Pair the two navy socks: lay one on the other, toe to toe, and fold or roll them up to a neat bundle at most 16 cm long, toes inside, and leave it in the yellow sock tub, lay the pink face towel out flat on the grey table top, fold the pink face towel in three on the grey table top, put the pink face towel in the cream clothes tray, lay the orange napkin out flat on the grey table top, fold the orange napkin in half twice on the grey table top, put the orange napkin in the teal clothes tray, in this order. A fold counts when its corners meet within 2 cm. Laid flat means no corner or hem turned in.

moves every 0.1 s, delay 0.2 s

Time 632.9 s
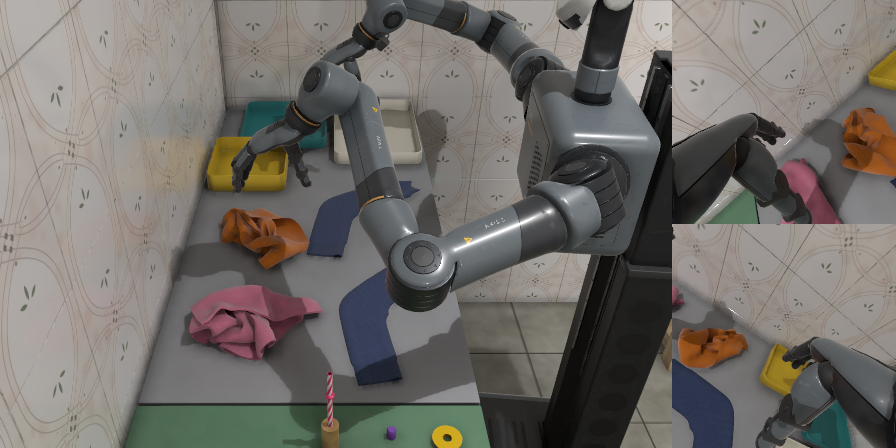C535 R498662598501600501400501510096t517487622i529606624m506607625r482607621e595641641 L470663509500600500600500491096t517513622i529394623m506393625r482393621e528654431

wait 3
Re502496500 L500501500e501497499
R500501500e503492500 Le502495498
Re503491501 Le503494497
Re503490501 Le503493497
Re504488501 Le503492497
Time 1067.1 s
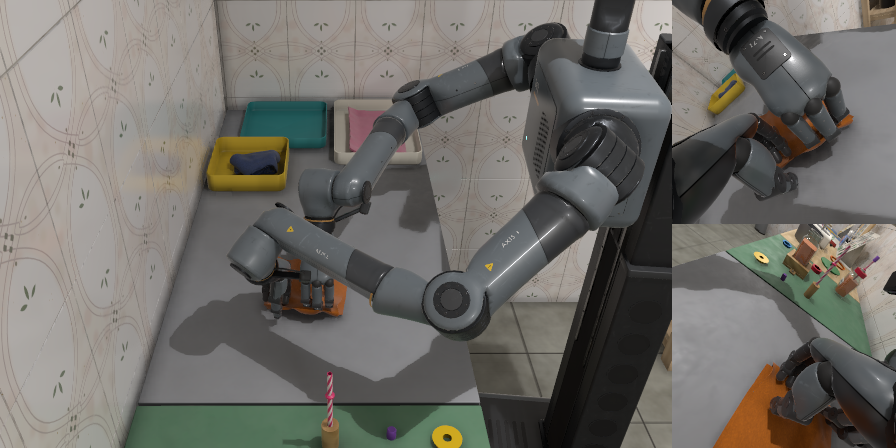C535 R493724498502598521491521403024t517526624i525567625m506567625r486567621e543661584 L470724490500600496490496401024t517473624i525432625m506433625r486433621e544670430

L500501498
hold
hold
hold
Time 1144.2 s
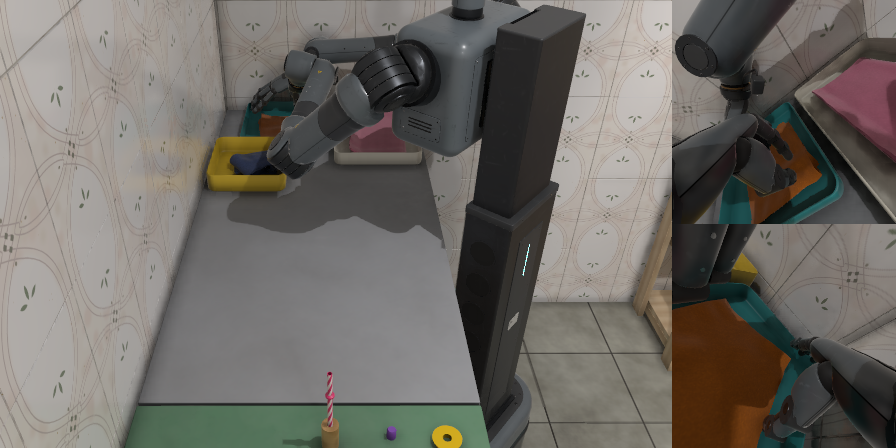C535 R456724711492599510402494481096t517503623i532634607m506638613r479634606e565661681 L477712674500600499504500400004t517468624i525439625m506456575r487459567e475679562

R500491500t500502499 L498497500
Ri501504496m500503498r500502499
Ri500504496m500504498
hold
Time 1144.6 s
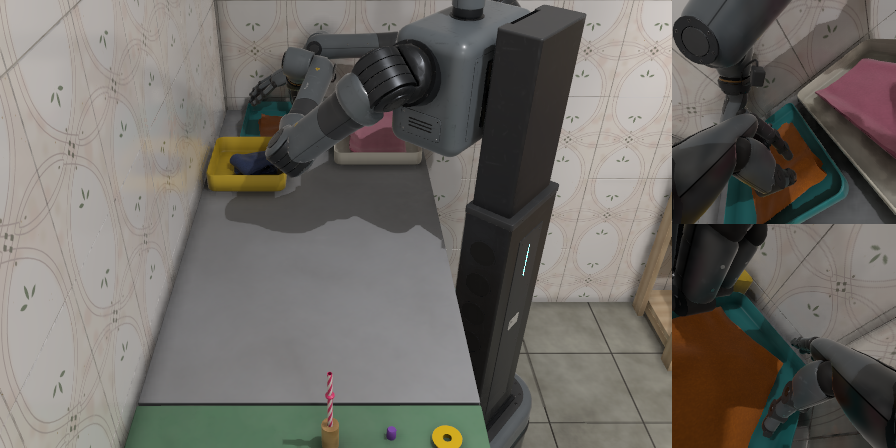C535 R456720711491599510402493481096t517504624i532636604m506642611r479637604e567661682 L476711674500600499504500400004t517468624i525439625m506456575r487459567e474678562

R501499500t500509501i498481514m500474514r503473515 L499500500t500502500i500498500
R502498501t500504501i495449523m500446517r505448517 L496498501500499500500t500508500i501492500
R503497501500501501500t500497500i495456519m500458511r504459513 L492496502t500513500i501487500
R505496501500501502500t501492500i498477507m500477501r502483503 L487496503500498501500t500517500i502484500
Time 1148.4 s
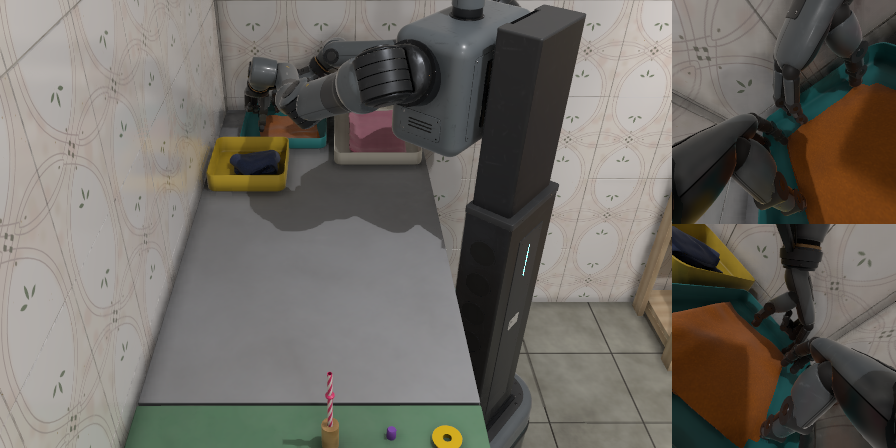C535 R464724712483598510402485484080t517498624i528595625m506595625r483595621e578665683 L441725694490600498527500404048t517498624i527410625m506456575r487459567e481663589

L500500500
hold
L500501500
L500502500
L500503500
L500503500
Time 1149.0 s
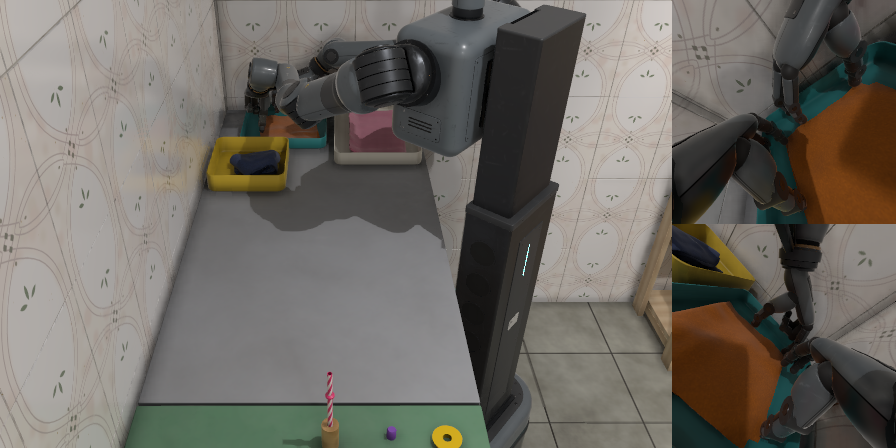C535 R464724712483598510402485484080t517498624i528595625m506595625r483595621e578665683 L441726694490600498527501404048t517498624i527410625m506456575r487459567e481663589

hold
hold
Lt500498500i500503500
Lt500494500i499507500m500500497r500500498
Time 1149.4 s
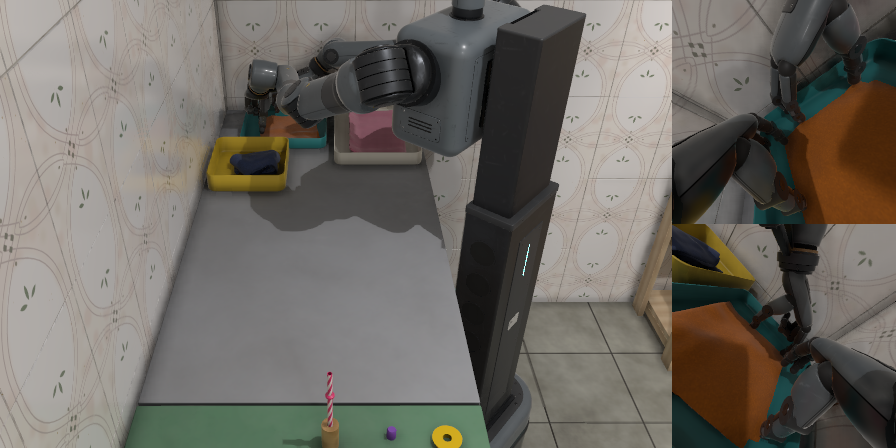C535 R464724712483598510402485484080t517498624i528595625m506595625r483595621e578665683 L441726694490600498526501404048t517498624i527410625m506456575r487459567e482663590

Lt500499500i500501500m500500499r500501500
L500501499t500502500i500497500m500500501r500500501
L500502499t500503500i500495500m500500502r500500501
L500503500i500496500m500500501
hold
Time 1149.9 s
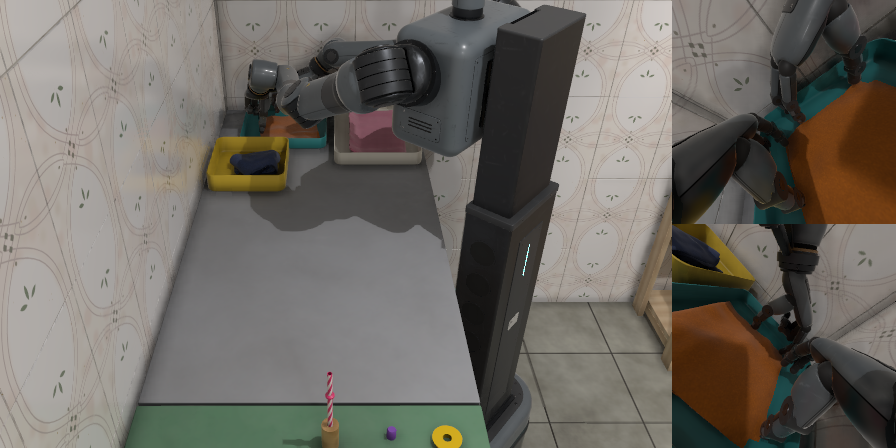C535 R464724712483598510402485484080t517498624i528595625m506595625r483595621e578665683 L441727694490600498527501404046t517496624i527412625m506456575r487460567e481663589

L500503500499500500500i500497500
hold
hold
Li500498499
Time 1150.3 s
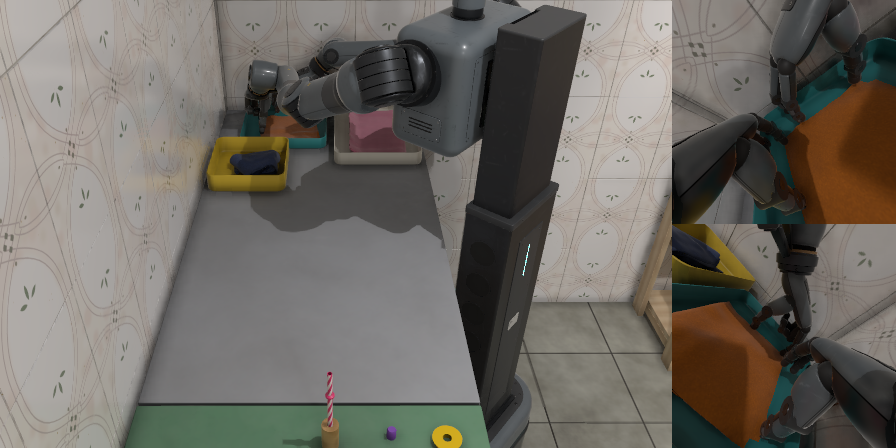C535 R464723712483598510402485484080t517498624i528595625m506595625r483595621e578665683 L441727694490599498527501404047t517497624i528410625m506456575r487460567e482662590

R500501500 Lt500501499
hold
R500502500 Lt500502499i500499500
hold
hold
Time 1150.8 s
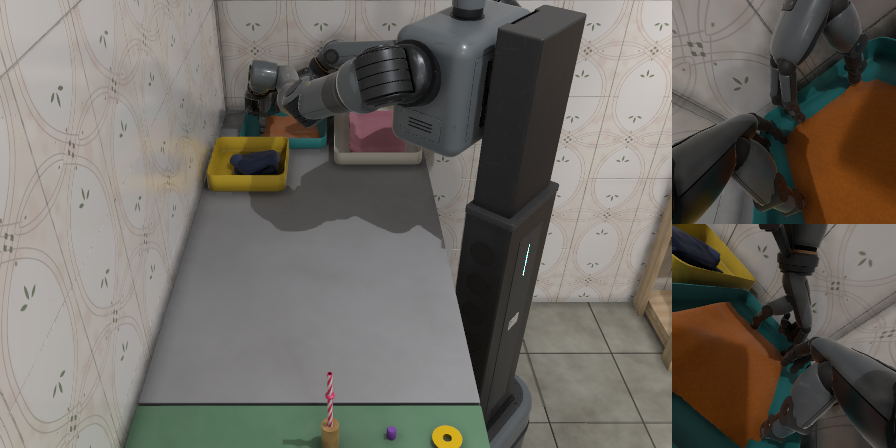C535 R464724712483598510402485484080t517498624i528595625m506595625r483595621e578665683 L441727694490599498527501404048t517497623i528409624m506456575r487460567e482662590

hold
R499501501
Lt500501501i500500501
R500502500
hold
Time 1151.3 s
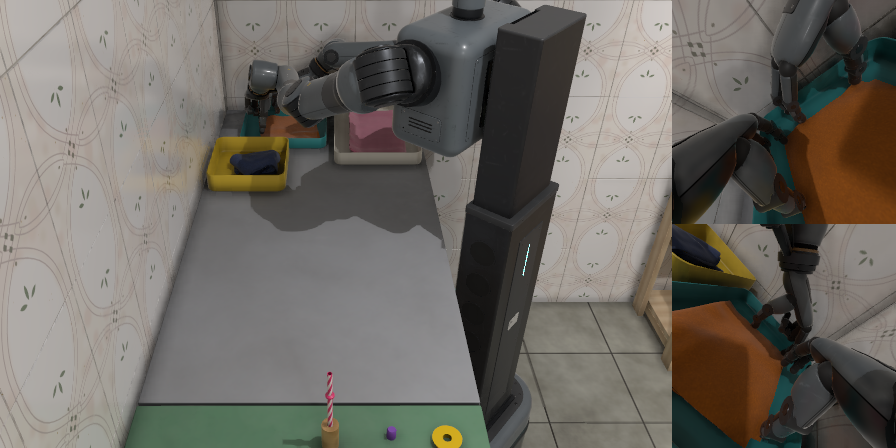C535 R464724712483598510402485484080t517498624i528595625m506595625r483595621e578665683 L441727694490599498527501404048t517497623i528410625m506456575r487460567e482662590

hold
R499501500
hold
Li500499499
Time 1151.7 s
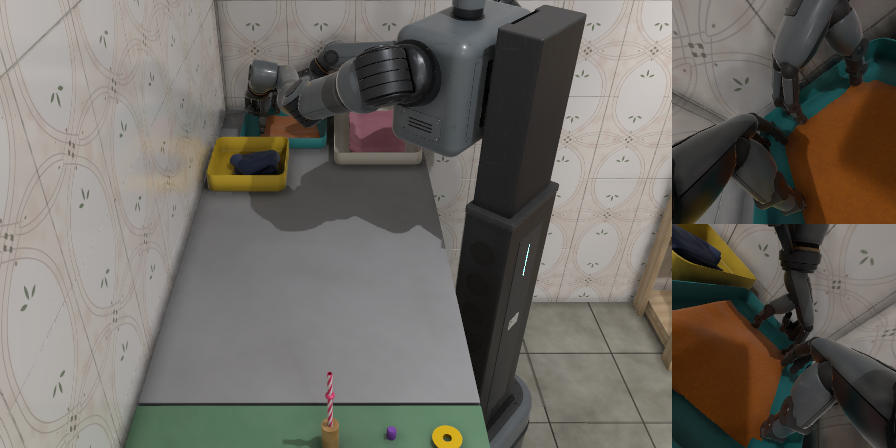C535 R464725712483598510402485484080t517498624i528595625m506595625r483595621e578666683 L441727695490599498526501404047t517497624i527410625m506456575r487460567e482662590

Lt500502499
hold
hold
R500501500 Lt501502500
R500502500
